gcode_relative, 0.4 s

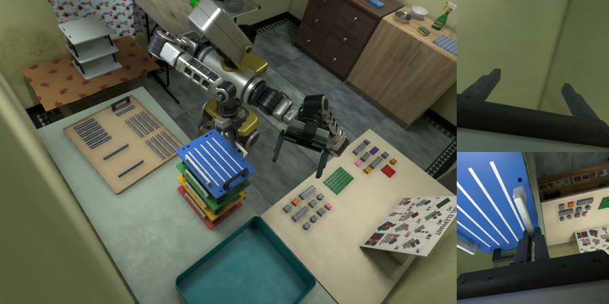R 272 221 389, 7 41 -91, -99 16 0, 7. L 393 490 652, 93 34 -17, -34 94 0, 110. Base. Camera 875 558 1268, -51 -30 -81, -64 76 12

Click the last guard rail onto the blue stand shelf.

T1 G91 G1 X-0.1 Y0.4 Z-6.4 A0.0 B0.0 C0.0 S0.0
